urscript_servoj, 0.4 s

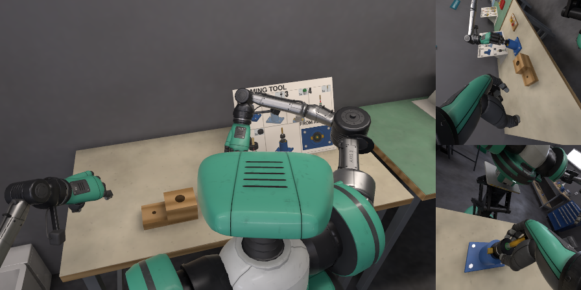R joints 117 48 -107 85 139 -98 -102, 450 -199 150, -2 -1 -100, -76 65 0, 33, tips 15 23 124, 22 72 125, 3 71 125, -12 64 121, -28 66 110. L joints 47 101 -21 125 125 -57 -67, 426 271 229, 49 4 -87, -9 100 -1, 41, tips 16 -9 125, 15 -84 126, 7 -44 74, -9 -40 66, -21 -39 60. Torso joints 232. Base. Camera -217 224 879, 69 -34 -64, -45 -89 0
servoj([2.0388, 0.8363, -1.8752, 1.4916, 2.4203, -1.7038, -1.7796]) # right
rq_move(168) # right
set_thumb([0.015, 0.023, 0.124]) # right
set_index([0.022, 0.072, 0.125]) # right
set_middle([0.003, 0.071, 0.125]) # right
set_ring([-0.012, 0.064, 0.121]) # right
set_little([-0.028, 0.066, 0.110]) # right
servoj([0.8138, 1.7558, -0.3630, 2.1776, 2.1871, -0.9982, -1.1757]) # left
rq_move(147) # left
set_thumb([0.016, -0.009, 0.125]) # left
set_index([0.015, -0.084, 0.126]) # left
set_middle([0.007, -0.044, 0.074]) # left
set_ring([-0.009, -0.040, 0.066]) # left
set_little([-0.021, -0.039, 0.060]) # left
set_torso([0.232])
set_base([0.000, 0.000, 0.0000])

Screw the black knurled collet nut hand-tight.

servoj([2.1455, 1.0984, -1.9422, 1.7713, 2.3475, -1.2769, -1.1547]) # right
rq_move(207) # right
set_thumb([0.018, 0.057, 0.112]) # right
set_index([0.020, 0.049, 0.119]) # right
set_middle([0.004, 0.058, 0.121]) # right
set_ring([-0.012, 0.063, 0.121]) # right
servoj([0.8156, 1.7584, -0.3611, 2.1778, 2.1903, -0.9992, -1.1761]) # left
rq_move(148) # left
set_thumb([0.016, -0.008, 0.125]) # left
set_index([0.015, -0.085, 0.126]) # left
set_middle([0.007, -0.044, 0.075]) # left
set_torso([0.231])
set_base([0.000, 0.000, 0.0002])
